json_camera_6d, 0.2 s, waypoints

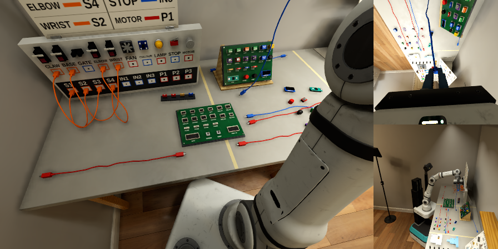R 320 -362 357, 59 29 75, -28 -80 53, 11. Base. Head 21 56. Camera 498, 0 -56 -83
{"arm": {"position": [0.320, -0.362, 0.357], "rotation": [-0.756, 0.523, 0.394, -0.280, -0.802, 0.527], "gripper": 0.011}, "base": [0.000, 0.000, 0.000], "head": [0.365, 0.976]}

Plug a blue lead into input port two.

{"arm": {"position": [0.320, -0.362, 0.358], "rotation": [-0.756, 0.523, 0.394, -0.280, -0.802, 0.528], "gripper": 0.000}, "base": [0.000, 0.000, 0.000], "head": [0.364, 0.976]}
